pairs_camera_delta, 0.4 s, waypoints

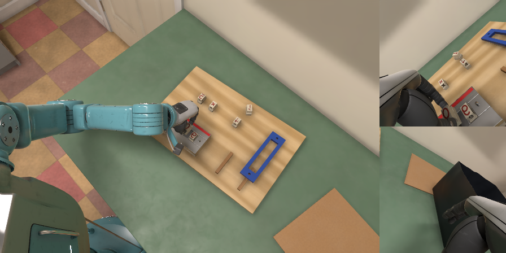R 80 407 623, 3 41 91, 100 -5 -1, 96, tips 15 -12 123, 21 106 124, 4 106 125. L -8 -1 841, 4 42 91, -63 71 -30, 8, tips 16 -31 124, 16 -63 125, 7 -45 63. Base. Camera 1655, -3 -41 -91

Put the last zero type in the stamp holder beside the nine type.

R: position x=+0 y=+0 z=+0 | L: position x=+2 y=+7 z=+10 rotation rx=+0.3 ry=-0.1 rz=-1.0 grip=-8 thumb thumb_x=+1 thumb_y=-14 thumb_z=-4 index index_x=+2 index_y=+14 index_z=-4 middle middle_x=+0 middle_y=+0 middle_z=+0
